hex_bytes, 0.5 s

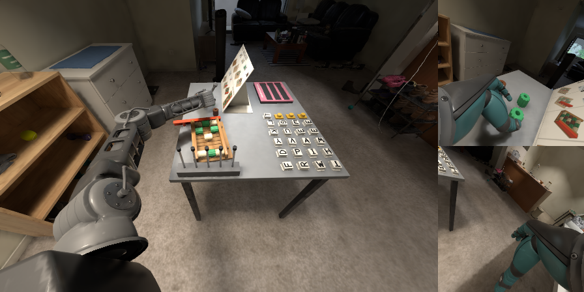R 409 394 -280, 0 100 0, 89 0 45, 96, tips 15 -12 123, 21 106 124, 4 106 125, -13 107 122. L -56 500 843, 43 63 65, 83 0 -56, 29, tips 15 -17 124, 15 -77 126, 6 -43 75, -10 -40 67. Base. Head 63 49. Camera 557, 0 75 66, 100 0 0

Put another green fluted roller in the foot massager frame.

800800800800800800000800800800800800800800800800800800800749807968800800800B2E800800800800800800800800800800800800800800800800800
